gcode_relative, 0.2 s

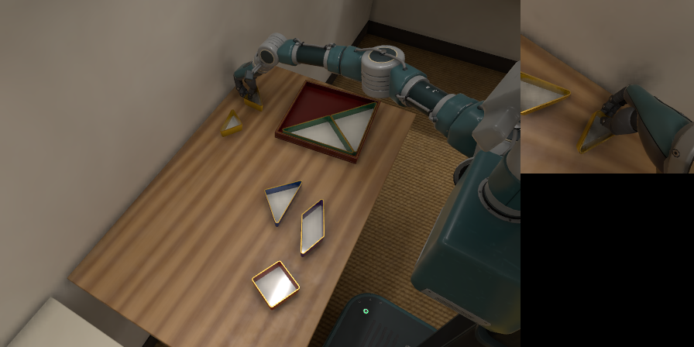R 763 -320 21, -7 0 -100, 100 2 -7, 0, tips 15 41 124, 24 54 125, 6 54 125, -9 40 58, -21 40 53. Camera 167 436 908, 35 -47 -81, -83 -56 -3

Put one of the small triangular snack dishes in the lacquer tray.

G91 G1 X-0.7 Y-0.8 Z3.4
M100 (ring) -0.9 0.9 -1.9
M100 (little) -0.4 1.2 -2.2
